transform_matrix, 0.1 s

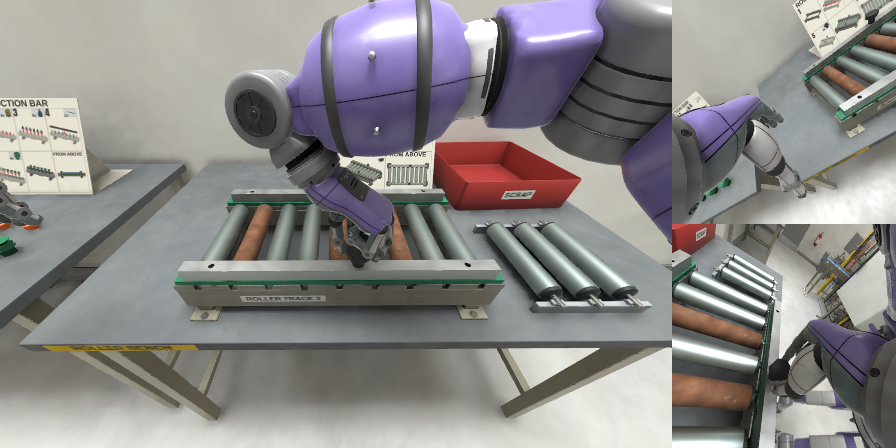R 445 -36 951, 0 0 -100, -30 -95 0, 21, tips 16 21 124, 15 70 125, 6 44 64, -10 42 56. L 366 386 1031, 0 0 -100, -100 0 0, 96, tips 15 12 123, 21 -106 124, 4 -106 125, -13 -107 122. Base. Head 0 39. Camera 203 0 1199, 78 0 -63, 0 -100 0
right matrix: 0.954 -0.299 0.005 0.445 -0.299 -0.954 0.003 -0.036 0.004 -0.004 -1.000 0.951; gripper: 0.021; thumb: 0.016 0.021 0.124; index: 0.015 0.070 0.125; middle: 0.006 0.044 0.064; ring: -0.010 0.042 0.056
left matrix: 0.000 -1.000 0.000 0.366 -1.000 0.000 0.000 0.386 0.000 0.000 -1.000 1.031; gripper: 0.096; thumb: 0.015 0.012 0.123; index: 0.021 -0.106 0.124; middle: 0.004 -0.106 0.125; ring: -0.013 -0.107 0.122
base: 0.000 0.000 0.000
head: 0.001 0.678

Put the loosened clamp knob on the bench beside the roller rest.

right matrix: 0.987 -0.163 0.004 0.446 -0.163 -0.987 0.003 -0.036 0.004 -0.004 -1.000 0.952; gripper: 0.006; thumb: 0.016 0.032 0.122; index: 0.017 0.057 0.122; middle: 0.006 0.044 0.063
left matrix: 0.000 -1.000 0.000 0.366 -1.000 0.000 0.001 0.386 -0.001 0.000 -1.000 1.031
